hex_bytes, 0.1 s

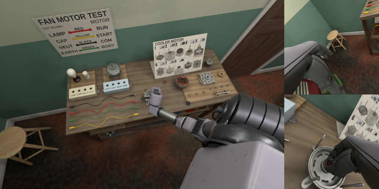R 77 917 416, -2 100 1, 14 -1 99, 11, tips 15 35 124, 22 61 126, 5 61 126, -11 40 66, -27 37 59. L -314 755 -351, 0 100 0, 91 0 -42, 96, tips 15 12 123, 26 -105 124, 5 -106 125, -16 -106 122, -40 -102 103. Base. Head -57 65. Camera 953, 0 91 42, 100 0 0

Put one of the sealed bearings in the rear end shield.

7FE804786800800800E248017EC802800800800800800800800800800800800800800800800800800800000800800800800800800800800800800800800800800800800800800800800
